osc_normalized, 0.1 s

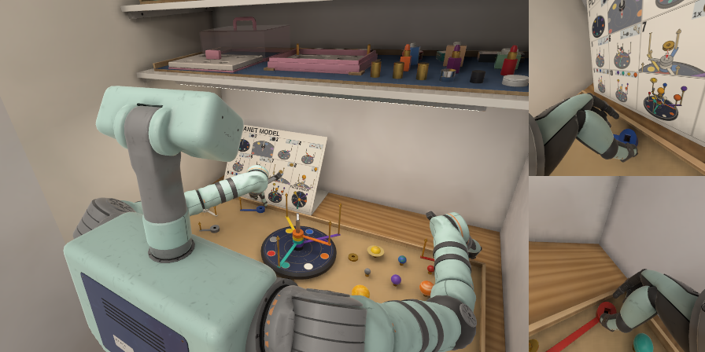R 676 -391 42, 28 19 -94, 54 -84 -1, 19, tips 13 17 104, 13 62 105, 5 37 61. L 647 278 54, 32 -12 -94, -35 -94 0, 34, tips 13 -8 105, 13 -71 106, 5 -37 62. Base. Camera -220 -345 737, 72 50 -48, 54 -84 -6

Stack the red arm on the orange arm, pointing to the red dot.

[-0.001, -0.001, -0.014, 0.001, 0.001, -0.017, 0.32, 0.000, 0.000, 0.000, 0.000, 0.000, 0.000, 0.000, 0.000, 0.000, 0.000, 0.000, 0.000, 0.000, 0.000, 0.000, 0.16, 0.000, 0.000, 0.000, 0.000, 0.000, 0.000, 0.000, 0.000, 0.000, 0.000, 0.000, 0.000]
